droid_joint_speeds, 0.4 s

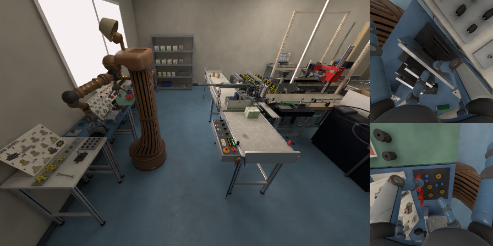R joints 99 55 -110 132 51 -100 -95, 419 -384 199, 0 0 -100, -66 75 0, 60, tips 0 -40 178, 146 0 157, 0 40 179, -146 0 157. L joints 65 84 -134 121 59 -57 -23, 456 330 110, 0 0 -100, 1 100 0, 19, tips 0 20 179, 146 0 157, 0 -19 179, -146 0 157. Torso joints 548. Base. Camera -602 1650 1101, -1 -82 -58, -100 1 0

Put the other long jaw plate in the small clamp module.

[0.00, 0.00, 0.00, 0.00, 0.00, 0.00, 0.00, 0.69, 0.000, 0.000, 0.000, 0.000, 0.000, 0.000, 0.000, 0.000, 0.000, 0.000, 0.000, 0.000, 0.00, -0.01, -0.01, 0.01, -0.04, -0.02, 0.03, 0.91, 0.000, -0.004, 0.000, 0.000, 0.000, 0.000, 0.001, 0.003, 0.000, 0.000, 0.000, 0.000, 0.000, 0.000, 0.000, 0.000]
